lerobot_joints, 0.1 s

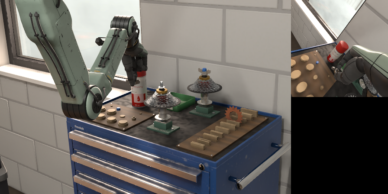R joints -40 18 106 4 -86 -6, 509 408 145, 2 2 -100, 68 73 3, 5, tips 19 39 149, 22 72 150, 8 54 77, -14 51 69. Torso joints 841. Base. Camera -190 -1109 656, 42 85 -33, 89 -46 -5
{"j1.pos": -40.2, "j2.pos": 18.0, "j3.pos": 106.4, "j4.pos": 4.2, "j5.pos": -86.0, "j6.pos": -5.8, "grip.pos": 4, "thumb_x.pos": 18.6, "thumb_y.pos": 39.0, "thumb_z.pos": 148.8, "index_x.pos": 21.6, "index_y.pos": 71.9, "index_z.pos": 150.0, "middle_x.pos": 8.4, "middle_y.pos": 54.0, "middle_z.pos": 77.2, "ring_x.pos": -13.5, "ring_y.pos": 50.9, "ring_z.pos": 68.9, "t1.pos": 840.7, "forward.pos": 0.0, "left.pos": 0.0, "turn_left.pos": 0.0}

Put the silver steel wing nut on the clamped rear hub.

{"j1.pos": -35.2, "j2.pos": 19.1, "j3.pos": 109.5, "j4.pos": 11.4, "j5.pos": -91.9, "j6.pos": -14.8, "grip.pos": 0, "thumb_x.pos": 19.6, "thumb_y.pos": 50.0, "thumb_z.pos": 145.8, "index_x.pos": 22.6, "index_y.pos": 62.7, "index_z.pos": 146.9, "middle_x.pos": 8.3, "middle_y.pos": 53.9, "middle_z.pos": 77.1, "ring_x.pos": -13.5, "ring_y.pos": 51.2, "ring_z.pos": 68.3, "t1.pos": 840.7, "forward.pos": 0.0, "left.pos": 0.0, "turn_left.pos": 0.0}
